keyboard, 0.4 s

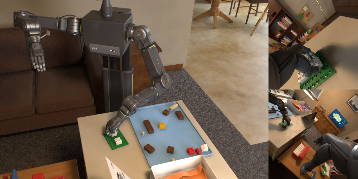R -472 697 1228, 0 100 0, 37 0 -93, 81, tips 13 -10 103, 18 89 104, 3 90 105, -11 90 102, -24 88 86. L -103 1027 1075, -2 100 1, 91 1 42, 26, tips 13 -20 104, 19 -59 105, 5 -58 105, -8 -33 51, -17 -32 46. Base. Camera 1054, 1 57 82, 100 -1 0

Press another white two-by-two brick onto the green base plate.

L> a1 f9 x15
